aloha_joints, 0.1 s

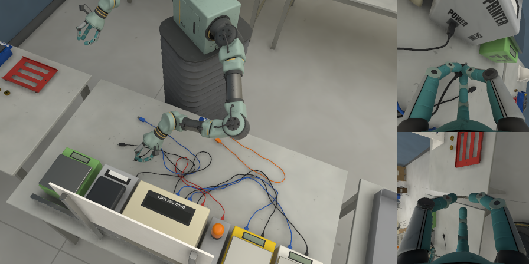R joints -64 110 45 135 47 -67 -73, 502 -334 224, 74 0 -67, -67 0 -74, 27, tips 0 -21 146, 19 11 147, -18 11 147. L joints 56 60 -86 113 32 -62 -86, 560 311 78, 74 -2 -67, 67 -2 74, 4, tips 0 5 144, 11 -5 145, -12 -5 145. Torso joints 436. Base. Camera 745 966 1369, -32 -41 -85, -83 55 5
[0.985, 1.055, -1.503, 1.977, 0.557, -1.078, -1.495, 0.03, 0.000, 0.005, 0.144, 0.011, -0.005, 0.145, -0.012, -0.005, 0.145, -1.114, 1.927, 0.778, 2.357, 0.822, -1.163, -1.273, 0.19, 0.000, -0.021, 0.146, 0.019, 0.011, 0.147, -0.018, 0.011, 0.147, 0.436, 0.000, 0.000, 0.000]

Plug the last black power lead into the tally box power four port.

[0.895, 1.102, -1.450, 2.032, 0.509, -1.273, -1.243, 0.01, 0.000, -0.002, 0.140, -0.012, 0.002, 0.130, 0.012, 0.001, 0.130, -1.114, 1.927, 0.778, 2.357, 0.822, -1.164, -1.273, 0.19, 0.000, -0.021, 0.146, 0.019, 0.011, 0.147, -0.018, 0.011, 0.147, 0.436, 0.000, 0.000, 0.000]
